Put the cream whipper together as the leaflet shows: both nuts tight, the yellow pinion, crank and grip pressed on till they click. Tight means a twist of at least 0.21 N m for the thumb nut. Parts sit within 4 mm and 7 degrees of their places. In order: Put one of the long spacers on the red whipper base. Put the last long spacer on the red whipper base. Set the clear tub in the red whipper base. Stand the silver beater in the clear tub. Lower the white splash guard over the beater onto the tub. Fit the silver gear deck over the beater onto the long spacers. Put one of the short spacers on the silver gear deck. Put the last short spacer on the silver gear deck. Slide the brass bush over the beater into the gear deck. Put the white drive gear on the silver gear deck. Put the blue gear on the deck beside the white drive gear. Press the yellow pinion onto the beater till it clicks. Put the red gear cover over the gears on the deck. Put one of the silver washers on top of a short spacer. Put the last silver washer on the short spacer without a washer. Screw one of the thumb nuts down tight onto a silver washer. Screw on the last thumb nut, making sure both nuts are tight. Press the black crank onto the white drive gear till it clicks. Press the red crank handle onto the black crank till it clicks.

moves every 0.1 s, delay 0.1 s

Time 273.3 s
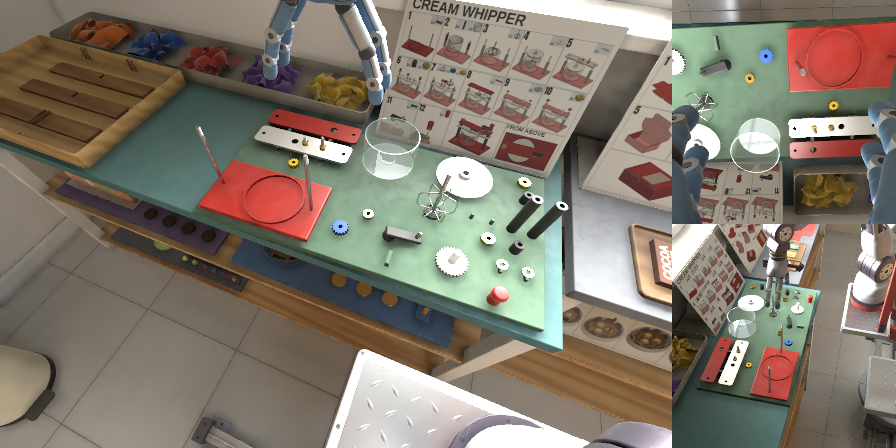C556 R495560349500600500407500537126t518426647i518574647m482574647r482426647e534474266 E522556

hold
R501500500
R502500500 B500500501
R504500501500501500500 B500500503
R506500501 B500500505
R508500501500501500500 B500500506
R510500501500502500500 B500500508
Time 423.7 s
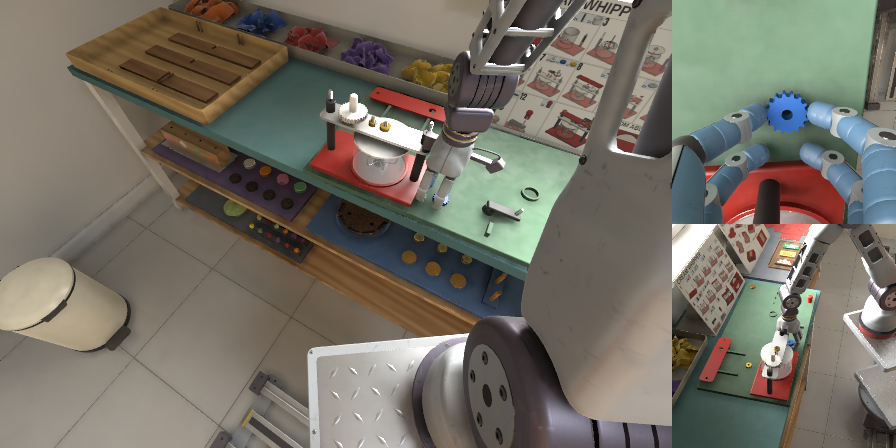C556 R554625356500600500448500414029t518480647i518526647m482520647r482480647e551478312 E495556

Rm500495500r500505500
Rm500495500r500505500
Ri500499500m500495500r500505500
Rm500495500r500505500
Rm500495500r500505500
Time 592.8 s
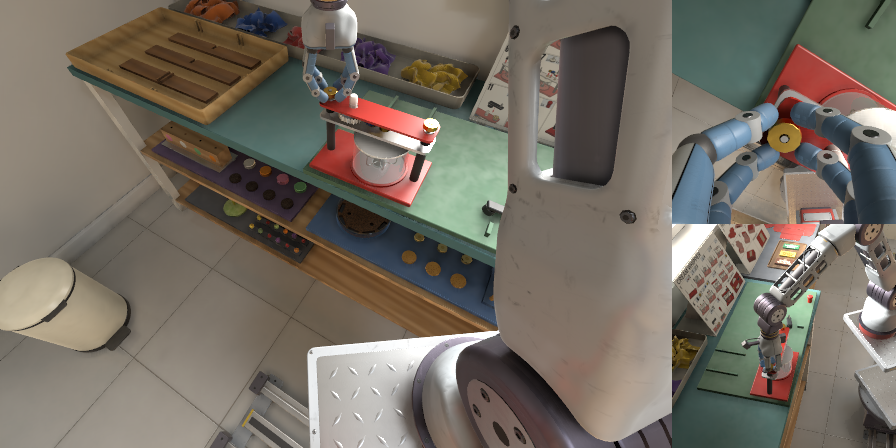C556 R498588391499600501600501505008t518489646i518513646m482516646r482489646e527480312 E495556

Rt500505500i500495500r500505500
R500500500500502500500t500505500i500495500r500501500
R500500500500503500500i500495500
R501500500500503500500t500504498i500494497m500493497r500508496
R501500500500505500500t500511494i500484491m500482493r500519491
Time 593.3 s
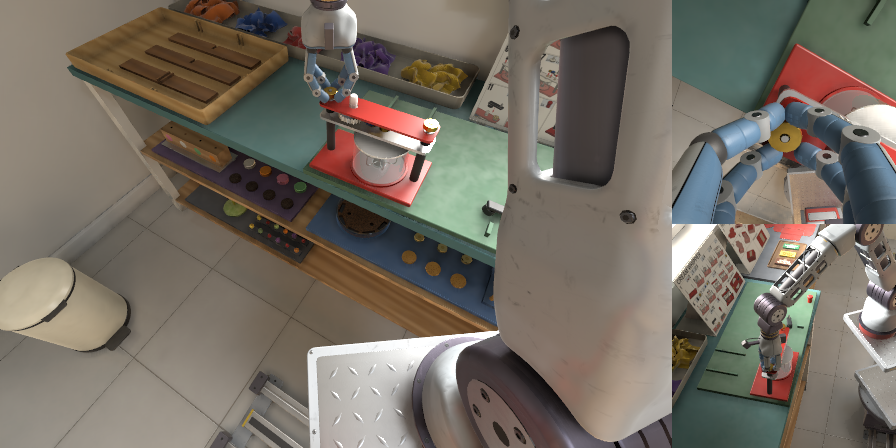C556 R498588391499600501600501501000t518494647i518508647m482516647r482491647e527480312 E495556

R500500500500509500500t500516490i500476485m500476488r500526485
R500500500500513500500t500518489i500473483m500476487r500528483
R501499500500516500500t500521487i500469480m500476485r500530480
R501498501500518500500t500521487i500468478m500476485r500531479
R500498501500519500500t499518489i500472482m500478487r500527482
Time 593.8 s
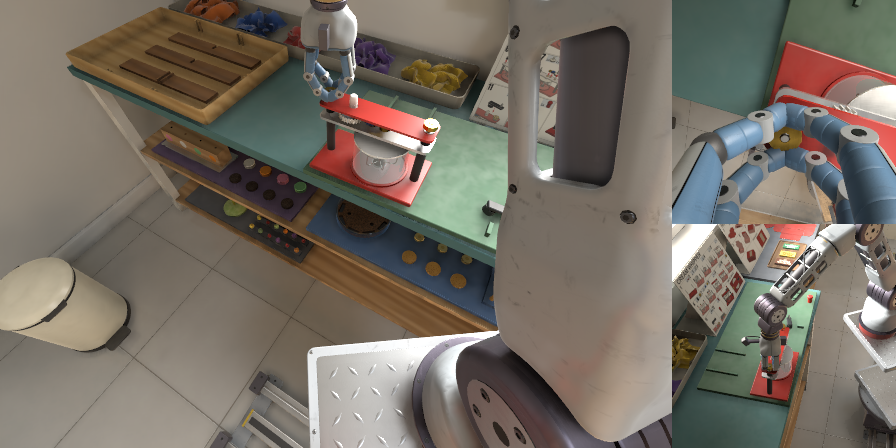C556 R498588391500600501598501479000t520498644i518504644m482505642r482498644e527480312 E495556

R500499501500519500500t499521487i500469479m500475485r500529480
R501499501500518500500t498524484i500466475m500470480r500531476
R501499501500516500500
R500499501500513500500t498526483
hold
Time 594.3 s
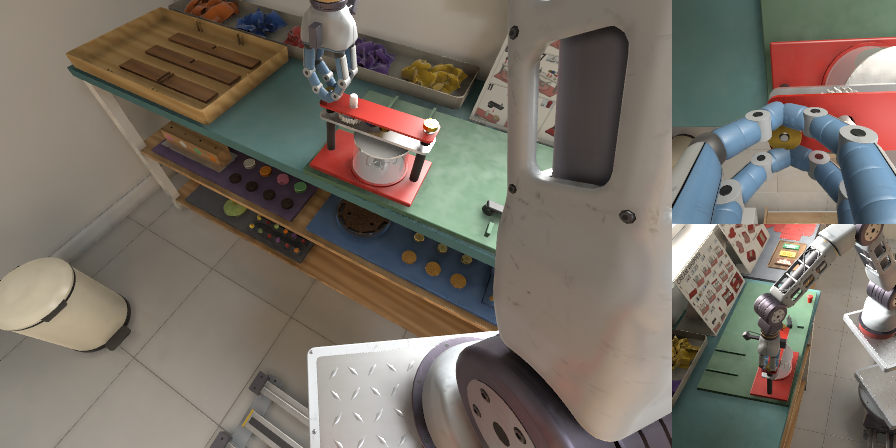C556 R498588391500600501586501450000t520496646i518503644m482508644r482501643e527481312 E495556

R500499501500503500500
Rr500528478
hold
R500499501500501500500m500466478
R500500501500506500500
R500500501500512500500m500466477
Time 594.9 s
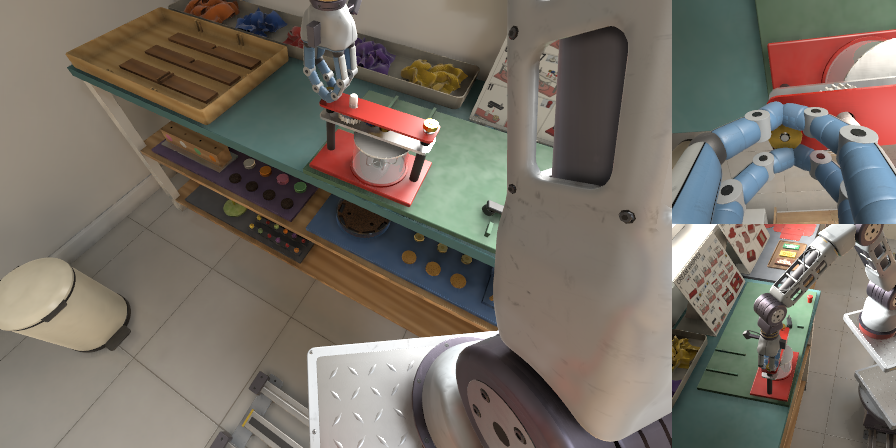C556 R498588391500600501584500446000t519495646i518504645m482509645r482503642e527481312 E495556

R500500501500516500500
R500500501500518500500
R500500501500518499500
R500500501500516499500r500526480
R499501501501512500500
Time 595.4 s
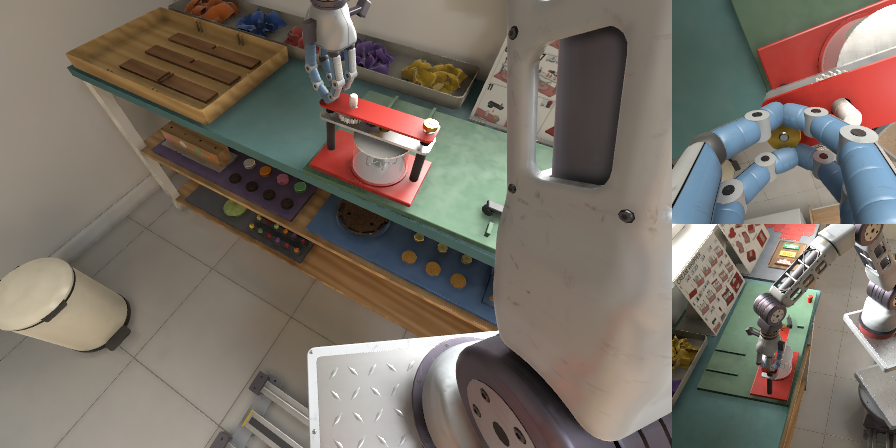C556 R498587391500600500567500426000t519495646i518504645m482512646r482505641e527481312 E495556

R499501501501509500500
R499500501500506500500i500467476m500461475
hold
hold
Ri500468477m500462476r500524481
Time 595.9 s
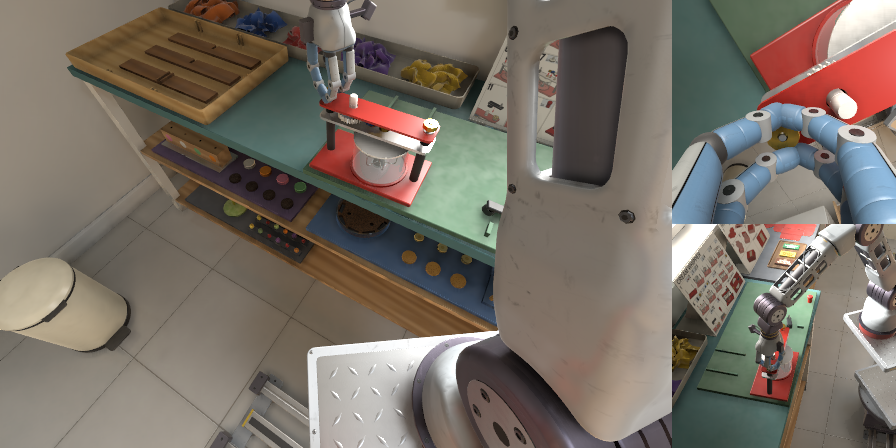C556 R498587391501600500556500417000t519496646i518501643m482513646r482506641e527481312 E495556

Rt500517489i500479486m500470484r500514489
Rt500499497i500500498m500490495r500493501
Rt500486500i500517503m500505500r500477505
Rt499485501i500519504m500507501r500475506
R499500502t499485502i500521504r500474507
Rt500494501r500475507
Rt500499500i500503500m500501500r500493502
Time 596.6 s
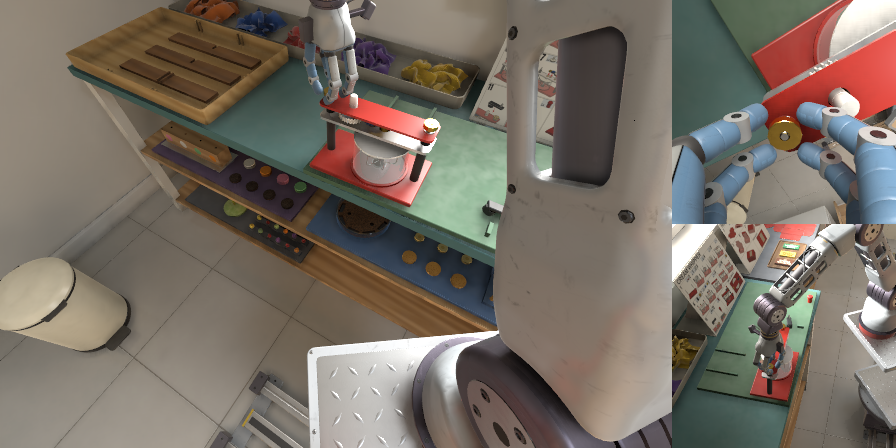C556 R498588391501600500555500417025t518479646i518520647m482519647r482482646e527481312 E495556

Rr500500501
Rt500501500i500498500r500503500
Rt500501500
hold
hold
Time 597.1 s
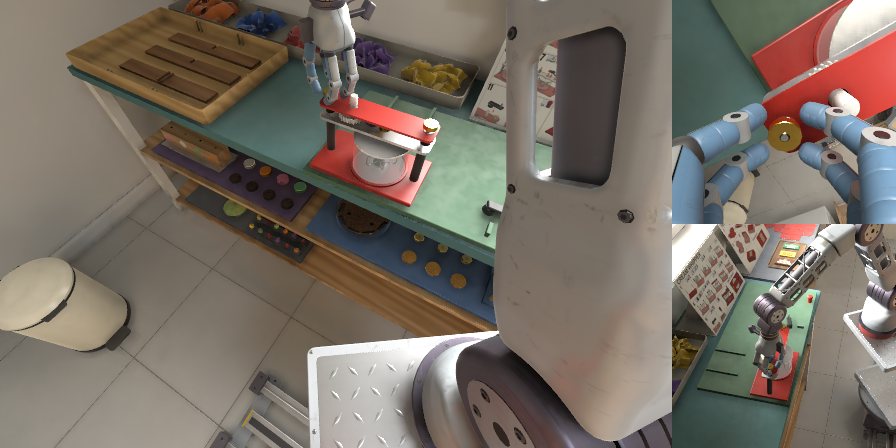C556 R498588391501600501555500417024t518480646i518520646m482520647r482479647e526481312 E495556

hold
R500501500500496500500t500496500i500504500m500504500r500497500
R500502499499492501500t500493500i500507500m500507500r500494500
R499502499499488501500i500507500
R499501498500484500500i500507501
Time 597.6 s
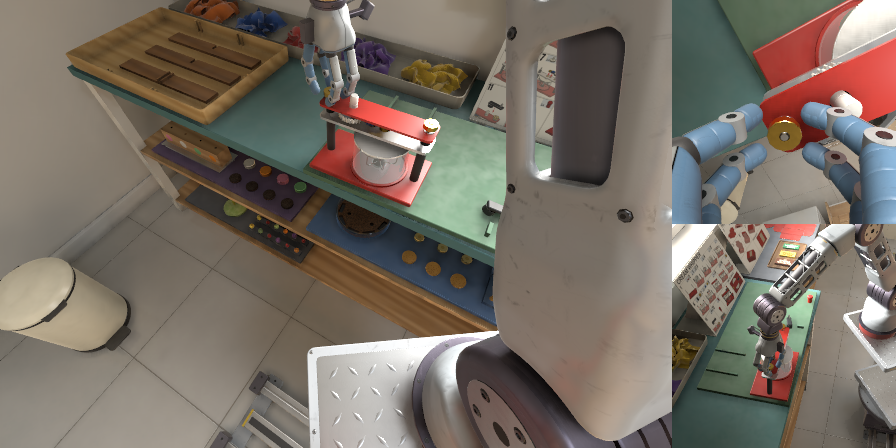C556 R498588391500600500562500421031t518475647i518522646m482524647r482476647e527481312 E495556

R499501497500481500500i500507501
R499501496500481500500i500507501
R498501496500482501500i500507501
R498500495500482501500
R499501494500482500500
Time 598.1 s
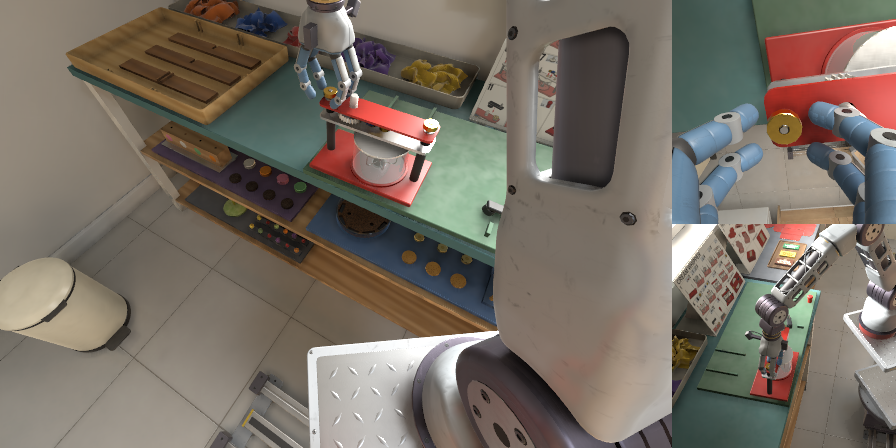C556 R497588389500600500585500447039t518473646i518528647m482527647r482474647e526480312 E495556

R500501494500482500500i500503500
R500500495500483500500
R501500496500485500500i500501500
R501500498500489500500i500498500
R501500500500493500500i500497500
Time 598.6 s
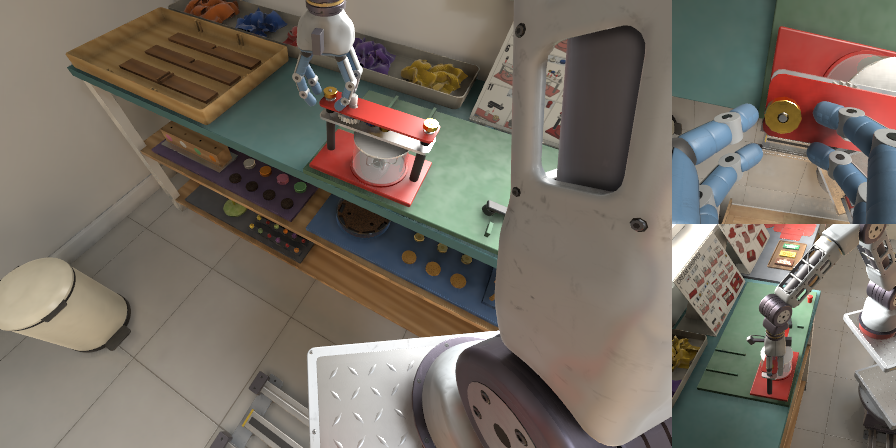C556 R497588387500600500597500475042t518473646i518531647m482527647r482474647e526479310 E495556

R500500500i500497500
hold
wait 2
Rt500503500i500496500m500496500r500505500
Rt500505500i500494500m500495500r500506500
Rm500495500r500506500
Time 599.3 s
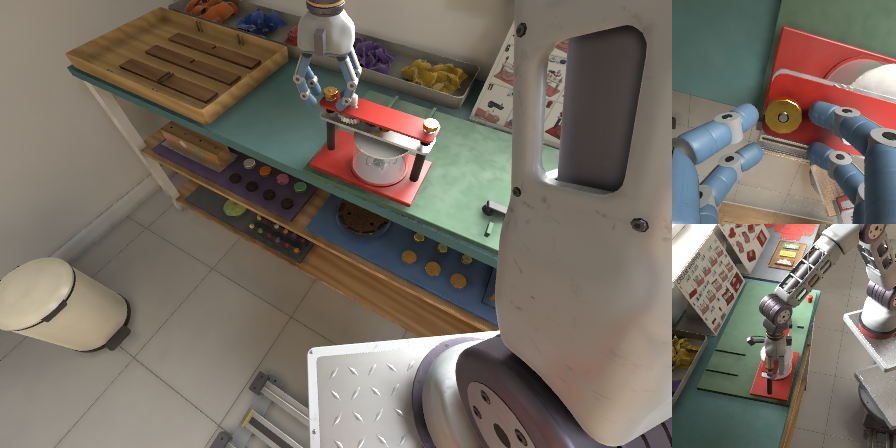C556 R497588387500600500598500479037t518474646i518527647m482526647r482474647e526479310 E495556

Rt500505500i500494500m500495500r500506500
Rt500505500i500494500m500495500r500506500
Rt500505500i500494500m500495500r500506500
Rt500499500i500499499m500495500r500506499
Rm500495500r500506500
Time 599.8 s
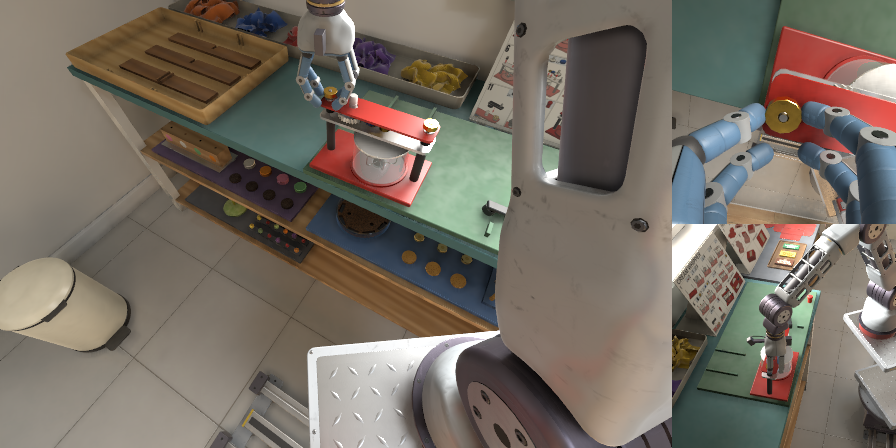C556 R497588387500600500598500479025t518480647i518520648m482518647r482484647e526479310 E495556

R500500500m500495500r500506500
Rm500494500r500505500
R500499501i500499500m500494500r500506500
Rm500494500r500506500
Rm500494500
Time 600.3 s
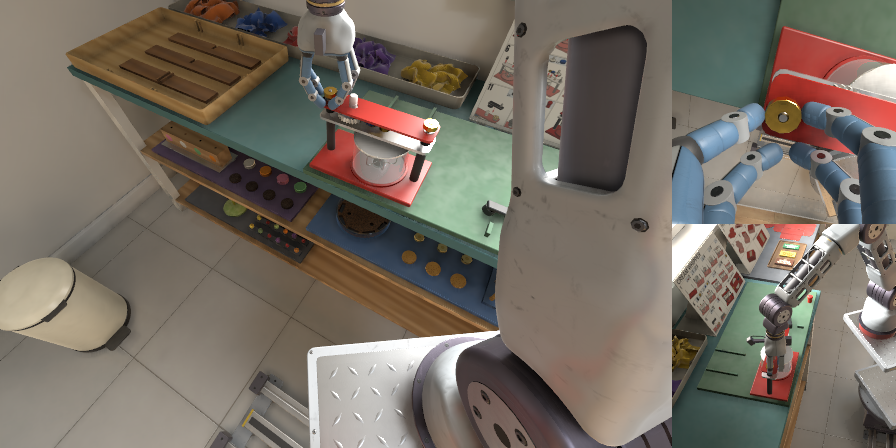C556 R497588387500600500598500479027t518478647i518521647m482511647r482492647e526479310 E495556

Rt500506498i500492497m500493496r500508496
Rt500517493i500476490m500478487r500522486
Rt500525488i500464481m500467477r500534476
Rt500524489
R499499499500501500500t500526488i500462479m500465475r500535474
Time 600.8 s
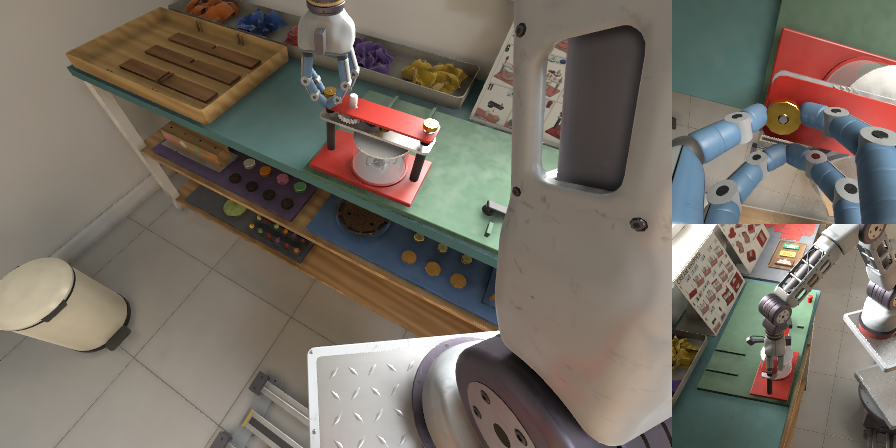C556 R497588387500600500598500479021t519482645i518518646m482506645r482497646e526479310 E495556

R499499499500504500500t500526487i500462478m500464474r500536473
R498499499500509500500
R498499499500513500500
R497499500500516500500
R497499500500518500500
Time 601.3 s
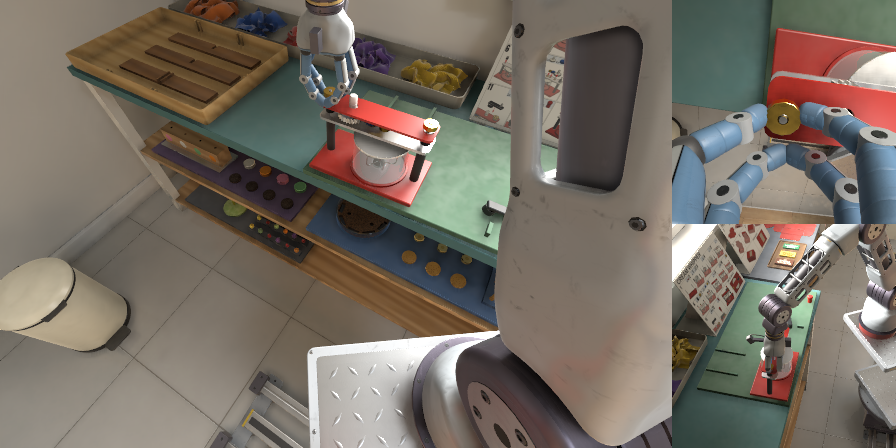C556 R497588387500600500594500465020t518482645i518518646m482506645r482497646e526479310 E495556

R497499501500518500500t500523489i500465481m500467478r500533477
R497499501500517500500t500519492i500470486m500472483r500528482
R498499501500515500500t501521490i500467482m500469479r500531478
R499500501500511500500t501524488i500464479m500466476r500534475
R499500501501506500500t501526487i500462478m500464474r500536473
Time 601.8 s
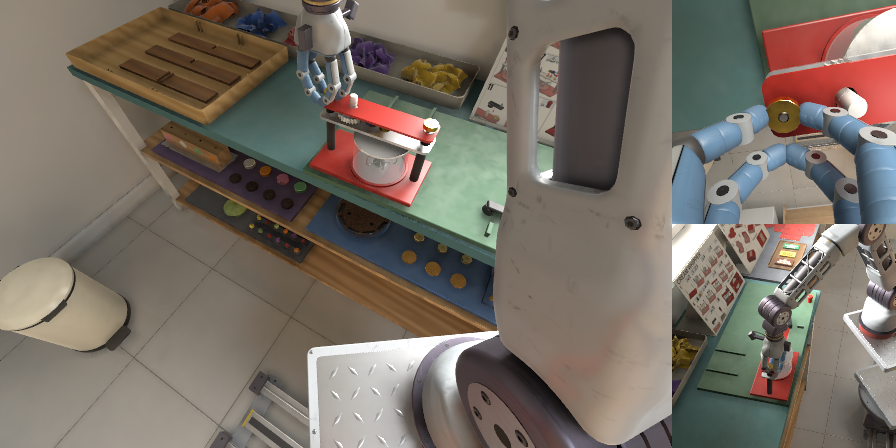C556 R495588387500600499579499439019t517482645i518518646m482506645r482497646e526480311 E495556

hold
R500499500500501500500t501525487
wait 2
Rt501513495i500479492m500480490r500520489
Rt501500500i500499500m500499500r500501500
Rt500499500i500501500m500501500r500499500
hold
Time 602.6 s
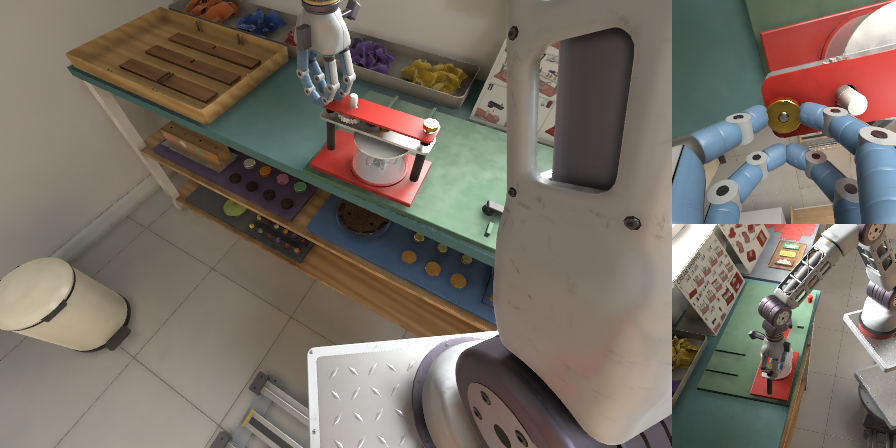C556 R495588388500600500577500436022t518481646i518519646m482507646r482495646e526480311 E495556

Rt500500499i500500499m500500499r500500499
Rt500499499m500500499r500500499
Rt500495500i500504500m500504500r500496500
Rt501490500i500509500m500512500r500488500
Rt501490502i500510501m500517501r500484501
Rt501495501i500506501r500483501
Ri500501501
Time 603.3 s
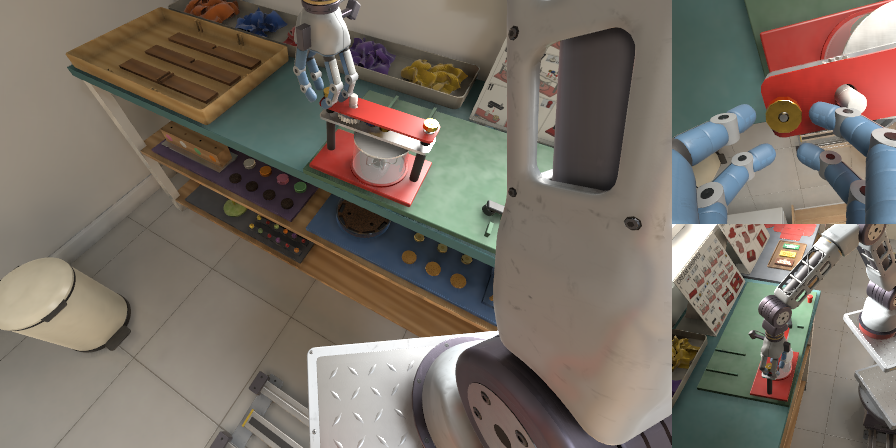C556 R495588388500600500577500436043t518470646i518529646m482521646r482482646e526480310 E495556

Rt500502500i500499500m500504500
Rt500502500
Rt500503500i500499500
Ri500498500
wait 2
R500493500
